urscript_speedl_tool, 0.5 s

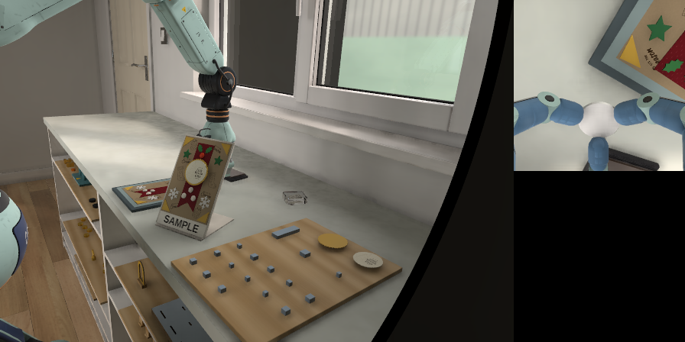R -94 325 956, 1 100 0, -60 1 80, 30, tips 0 -23 132, 20 11 133, -20 11 132. Base. Camera 373, 1 31 95, 100 -4 0

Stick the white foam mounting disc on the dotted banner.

speedl(in_tool([0.185, 0.091, 0.006, 0.00, 0.01, 0.02]), a=5)
rq_move(228)
set_thumb([0.000, 0.000, 0.000])
set_index([0.000, 0.000, 0.000])
set_middle([0.000, 0.000, 0.000])
set_base([0.000, 0.000, 0.000])
